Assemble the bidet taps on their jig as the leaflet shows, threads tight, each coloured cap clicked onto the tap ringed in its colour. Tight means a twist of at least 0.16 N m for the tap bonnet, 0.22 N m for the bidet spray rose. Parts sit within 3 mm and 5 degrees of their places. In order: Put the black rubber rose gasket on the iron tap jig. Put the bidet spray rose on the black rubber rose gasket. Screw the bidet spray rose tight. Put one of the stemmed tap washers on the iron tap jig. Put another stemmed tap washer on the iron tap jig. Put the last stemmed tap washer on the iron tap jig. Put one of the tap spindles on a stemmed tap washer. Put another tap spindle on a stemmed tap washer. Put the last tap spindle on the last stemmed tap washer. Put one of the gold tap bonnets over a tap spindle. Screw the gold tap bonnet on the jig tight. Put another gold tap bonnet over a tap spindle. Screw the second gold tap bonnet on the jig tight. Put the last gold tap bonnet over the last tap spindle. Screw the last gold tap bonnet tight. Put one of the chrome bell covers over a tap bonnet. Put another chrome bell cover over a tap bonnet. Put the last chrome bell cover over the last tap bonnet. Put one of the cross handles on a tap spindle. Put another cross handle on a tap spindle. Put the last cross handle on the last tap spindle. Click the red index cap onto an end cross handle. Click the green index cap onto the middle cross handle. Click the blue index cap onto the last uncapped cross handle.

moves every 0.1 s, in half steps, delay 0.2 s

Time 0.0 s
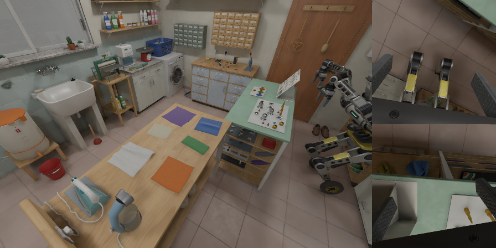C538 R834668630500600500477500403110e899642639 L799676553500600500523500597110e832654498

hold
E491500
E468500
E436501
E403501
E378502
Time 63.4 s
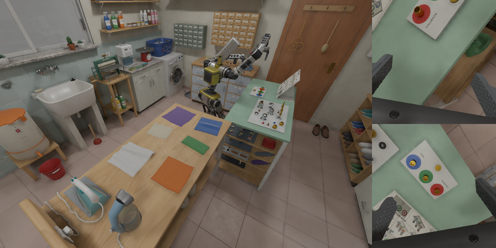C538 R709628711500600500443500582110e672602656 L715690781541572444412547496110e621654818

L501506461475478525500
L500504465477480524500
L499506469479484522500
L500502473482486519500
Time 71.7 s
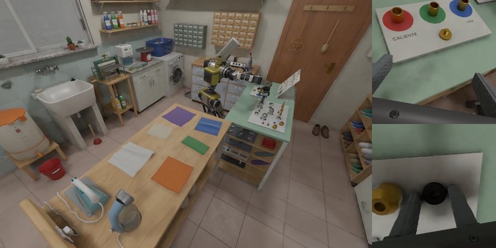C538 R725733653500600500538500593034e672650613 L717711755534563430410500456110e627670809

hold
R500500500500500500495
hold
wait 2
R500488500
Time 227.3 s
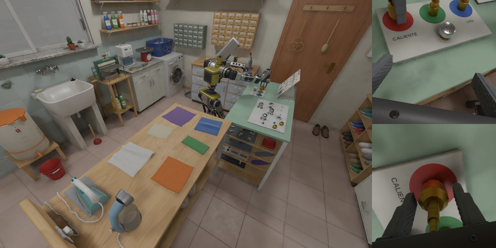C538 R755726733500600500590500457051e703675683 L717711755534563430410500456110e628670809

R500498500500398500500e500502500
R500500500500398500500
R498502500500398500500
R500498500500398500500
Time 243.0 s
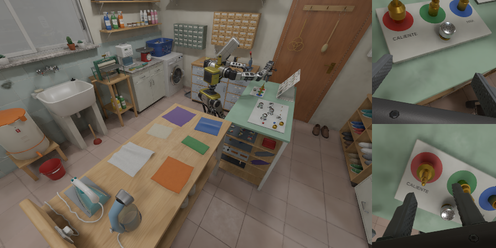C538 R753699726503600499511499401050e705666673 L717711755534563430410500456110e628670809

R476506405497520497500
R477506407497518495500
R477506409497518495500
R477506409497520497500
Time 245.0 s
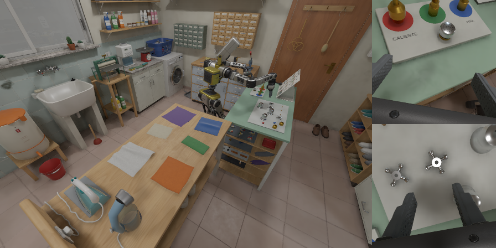C538 R727702623515597480441493420051e652653604 L717711755534563430410500456110e627670809

R477506409495518495500
R477506407497520495500
R479504406497520495504
R477504407497518495500e470502495
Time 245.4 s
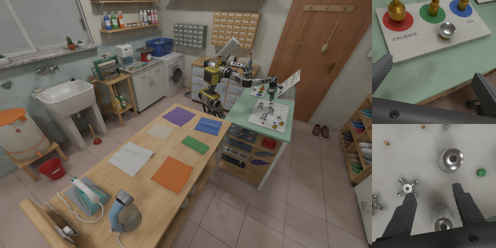C538 R722703603516595475430493429051e642651602 L717711755534563430410500456110e627670809

R477504407497518495500e474506496
R477502409497520495500e479504497
R475502409495520495500
R477504407495518495500
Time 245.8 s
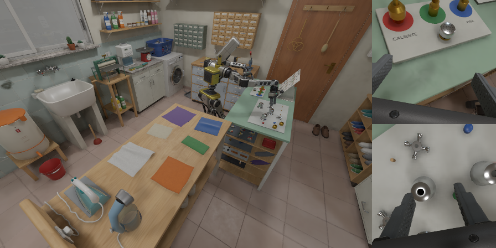C538 R717704582516594471420495440055e636652601 L717711755534563430410500456110e627670809

R477504407497518495500
R477504407496518493503
R477506407496520493500
R480510412497520495495e515516500
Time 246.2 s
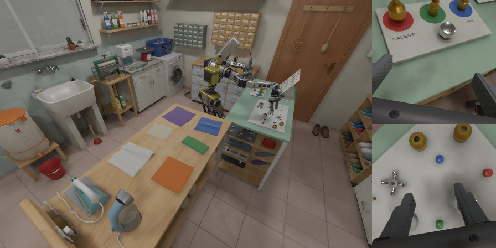C538 R712705562515593466412497452055e634652601 L717711755534563430410500456110e628669809

R485516421497518495500e522520499
R490526436497512497500e523520500
R497536453
R502544468
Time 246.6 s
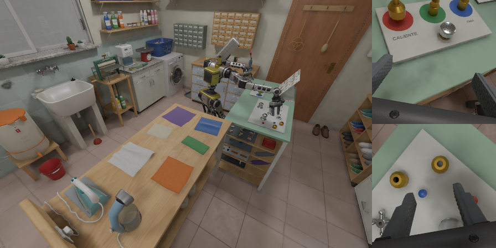C538 R708707543514592463406500465052e639656601 L717711755534563430410500456110e627669809

R506548476
R507548480
R508546482
R505536486
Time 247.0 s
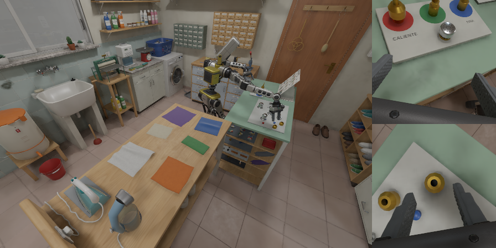C538 R708717536514591462406500466052e645660601 L717711755534563430410500456110e627670809

R502524491
R501512496
hold
hold
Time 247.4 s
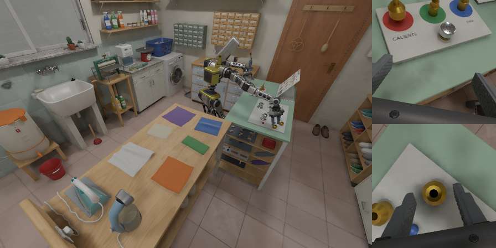C538 R709724534514591462406500466052e648663602 L717711755534563430410500456110e628670809

hold
R500506500500500500503
R500514500500500500496
R502522501
R502524501
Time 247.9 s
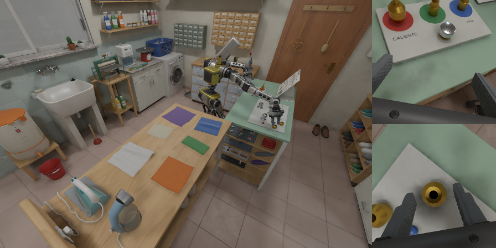C538 R709726533514591462406500466055e649664602 L717711755534563430410500456110e628670809

R502522500
R501516498
R500508500
R500502500500500500503
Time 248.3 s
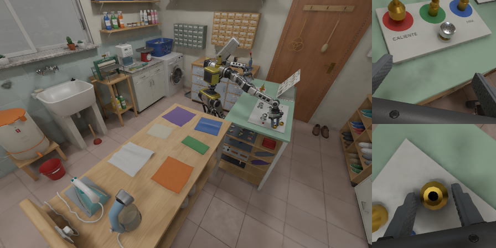C538 R710730533514591462406500466048e651666603 L717711755534563430410500456110e628670809

hold
R500500500500500500495
R500500500500500500495
R500500500500500500495
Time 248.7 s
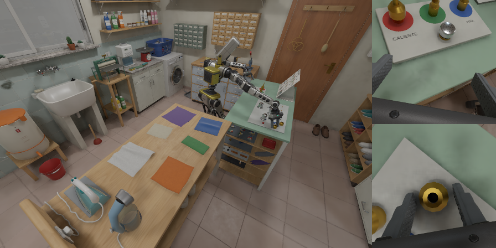C538 R710731533514591462406500466051e651666603 L717711755534563430410500456110e628670809

R500500500500500500495
R500500500500500500495
R500500500500500500495
R500500500500500500495
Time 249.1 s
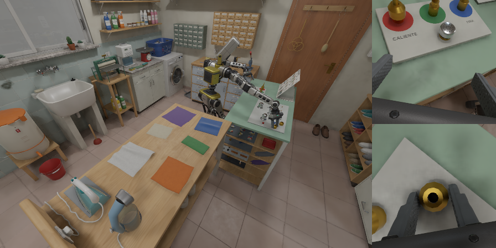C538 R710731533514591462406500466041e651666603 L717711755534563430410500456110e628670809

R500500500500500500495
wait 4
R500488500
R500474498
R498454499
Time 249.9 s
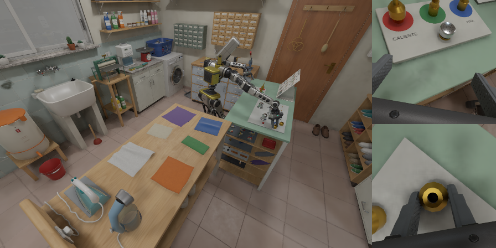C538 R710731533514591462406500466037e651665603 L717711755534563430410500456110e628670809

R498434500e482480494
R499418502
R501410506
R505412521
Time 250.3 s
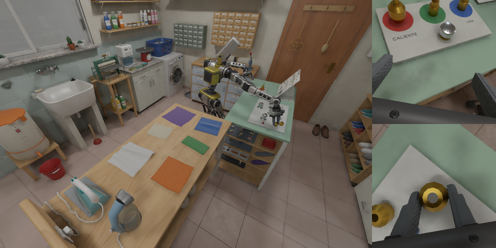C538 R709721533514591462406500466037e649662602 L717711755534563430410500456110e628670809

R510424541500496500500
R512450565500492500500
R513476585500490500500e453486493
R515492593500488500500e460494496
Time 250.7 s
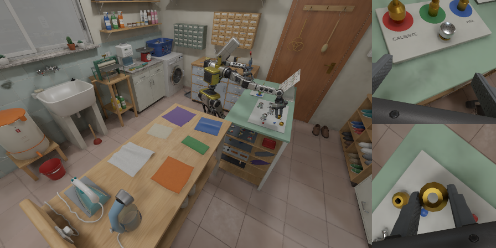C538 R711703538514591462406500465037e644654602 L717711755534563430410500456110e628670809

R517500593500488500500e471494499
R517502595502490500500e479496499
R516502597502490500500
R516502597502490500500
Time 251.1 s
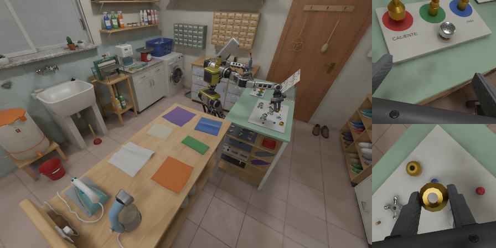C538 R714700560518591462410499456037e635651601 L717712755534563430410500456110e628670809

R518500597502488500500
R522498596500488500500
R521500594500490502500e519504501
R521500592502490501500
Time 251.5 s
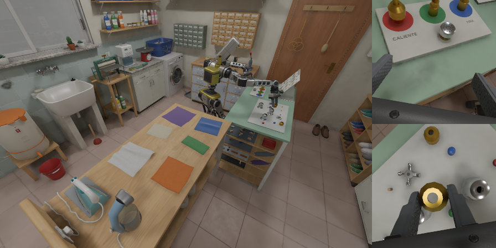C538 R718699581521591464414500449037e635649601 L717711755534563430410500456110e628670809

R518500590502488500500
R516498591500488500500
R517498593500490500500
R519498594500490500500
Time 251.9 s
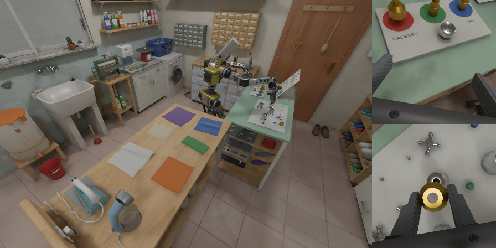C538 R722699601524591466419500442037e640650601 L717711755534563430410500456110e628670809

R518498597500488500500
R515498595502488500500
R513498594502490500500
R517498593500490500500
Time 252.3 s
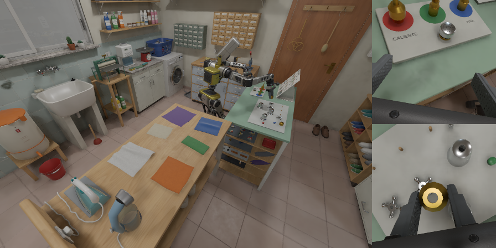C538 R726699619526591468423500436037e648651603 L717711755534563430410500456110e628670809

R519498594500490500500
R519500594500488500500
R517500595500488500500
R519500594500490500500
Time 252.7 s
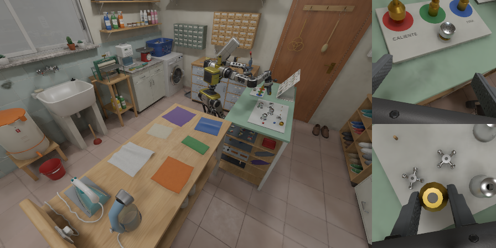C538 R730699642529591471429500430037e665656609 L717711755534563430410500456110e628670809

R519500594500490500500
R519498592500488500500e567524555
R517494593500488500500e564520558
R515496595502490500500e559518564
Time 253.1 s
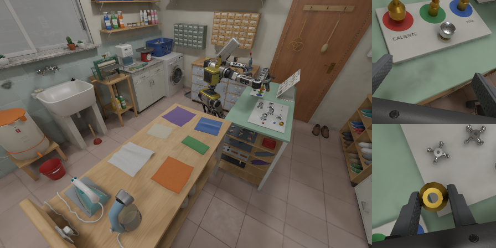C538 R734699663531591473435500424037e681662620 L717711755534563430410500456110e628669809

R515498595500490500500
R515498593500488500500
R515500591500488500500
R515500593500490500500e538494571
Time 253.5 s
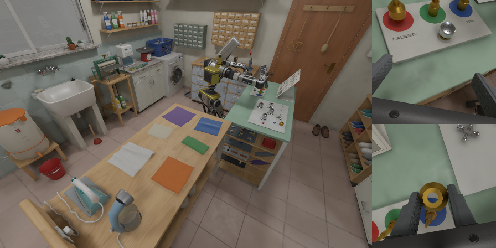C538 R738698684533591476441499419037e693667635 L717711755534563430410500456110e628669809

R517498593500490498500e534476570
R515498585501490498500e527478565
R514502571502490500500e520480555
R510512547e513488534
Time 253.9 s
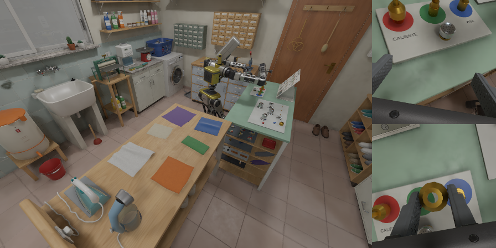C538 R741698704535591478448499414037e701664651 L717711755534563430410500456110e628669809

R504522524
R500526508
R499524502
R500514500
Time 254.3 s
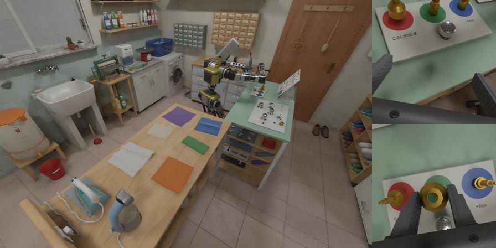C538 R743701713536591480451500413037e702663656 L717712755534563430410500456110e627670809

hold
hold
hold
R500506498
R499512496
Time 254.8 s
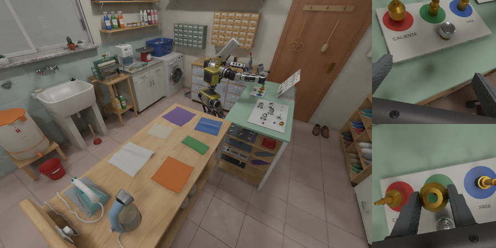C538 R743704713536591480451500413037e702664656 L717711755534563430410500456110e627670809

R499516496
R500518498
R500522500
R502526500
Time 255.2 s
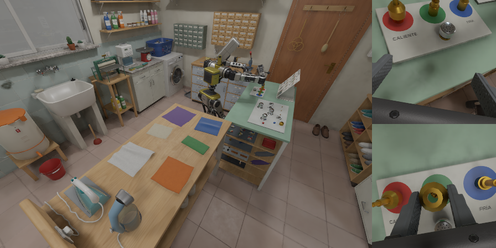C538 R743708712536591480451500413037e702666655 L717711755534563430410500456110e627670809

R502526500
R500524500
R500522500
R500518500
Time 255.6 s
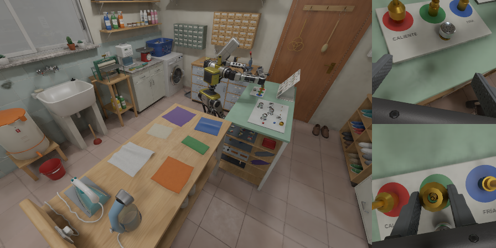C538 R743713712536591480451500413037e702668655 L717711755534563430410500456110e627670809

hold
R498502500
hold
hold
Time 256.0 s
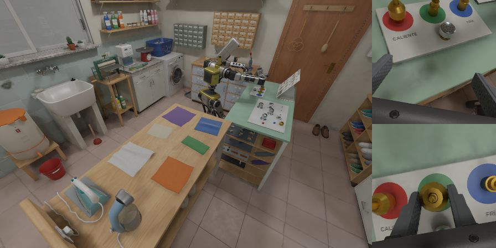C538 R743716712536591480451500413037e702669654 L717711755534563430410500456110e627670809

R500500502
R499502504
hold
hold
hold
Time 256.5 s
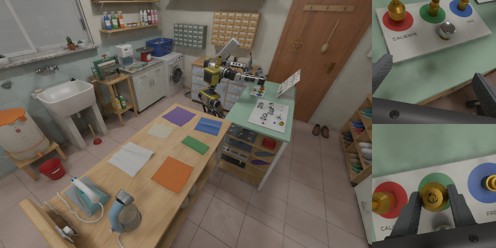C538 R743716713536591480451500413037e702669655 L717711755534563430410500456110e627670809

R500506500
R500512500
R500514500
R500522502
R500528500
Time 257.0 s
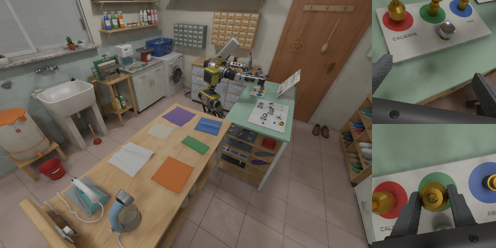C538 R743717713536591480451500413037e702669655 L717711755534563430410500456110e627670809

R498536499
R500536498
R500536500
hold
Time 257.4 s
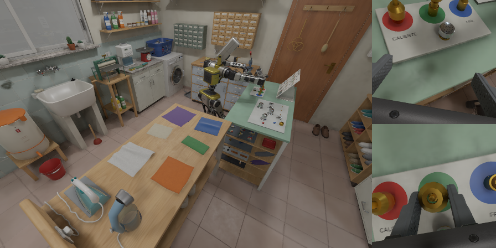C538 R743718713537591480451501413037e702670655 L716711755534563430410500456110e628670809

R498528499499498504500
hold
hold
R498522499
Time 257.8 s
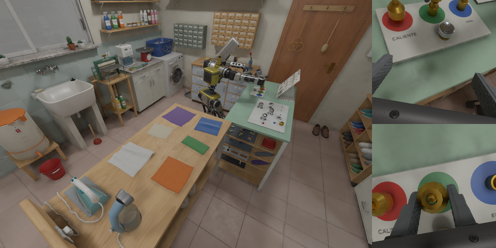C538 R743719713538590480451501413037e702670655 L716711755534563430410500456110e628670809

R498510499
R500504498
R501500498
R501496498
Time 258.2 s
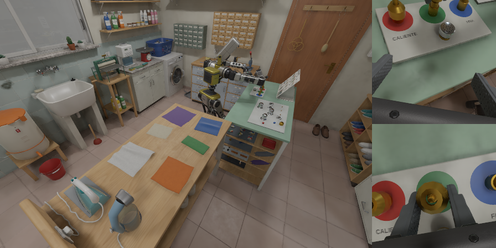C538 R743720713536591480451500413037e702671655 L717711755534563430410500456110e627670809

R501494498
R502494500
hold
hold
